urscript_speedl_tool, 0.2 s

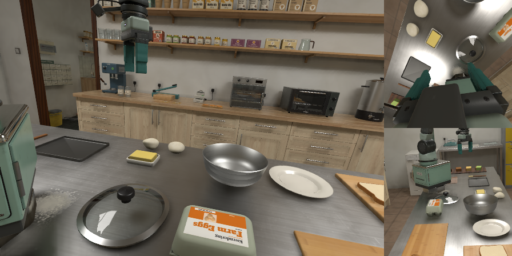R -165 4 563, 0 100 0, 56 0 -83, 94. Camera 353, 2 29 96, 100 -8 0

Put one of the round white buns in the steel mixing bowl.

speedl(in_tool([0.000, 0.000, 0.000, 0.00, 0.00, 0.00]), a=5)
rq_move(0)
